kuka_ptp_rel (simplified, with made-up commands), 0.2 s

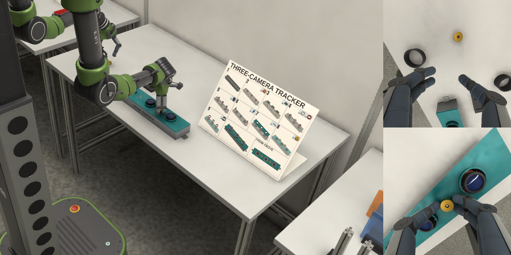R joints -10 -3 83 31 -53 126, 469 -106 62, -1 -1 -100, -63 -78 1, 24, tips 0 -22 145, 12 19 147, -12 19 147. L joints 18 1 85 29 -57 131, 515 314 103, 0 0 -100, 93 -36 0, 43, tips 0 31 145, 12 -30 146, -12 -30 147. Torso joints 816. Base. Camera -489 -1139 1123, 58 51 -63, 71 -70 8

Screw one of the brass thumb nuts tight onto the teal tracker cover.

R: PTP_REL {A1 1.73, A2 4.31, A3 -4.90, A4 3.87, A5 -15.92, A6 -21.98}
R: GRIP(27.4)
R: SET_index({index_x 0.0, index_y 1.3, index_z 0.0})
R: SET_middle({middle_x 0.0, middle_y 1.0, middle_z 0.0})
L: GRIP(43.5)
